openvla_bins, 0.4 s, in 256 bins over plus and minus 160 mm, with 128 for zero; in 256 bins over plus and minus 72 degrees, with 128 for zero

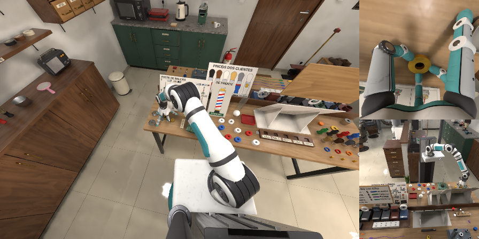R -127 -18 1062, 0 55 84, -56 -70 45, 44, tips 0 -29 133, 101 -33 139, 19 25 135, -18 24 134, -102 -33 139. Base. Camera 887, 0 -54 -84

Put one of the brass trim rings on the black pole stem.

128 121 117 128 128 128 48 128 128 128 128 128 128 128 128 128 128 128 128 128 128 128 128 128 128
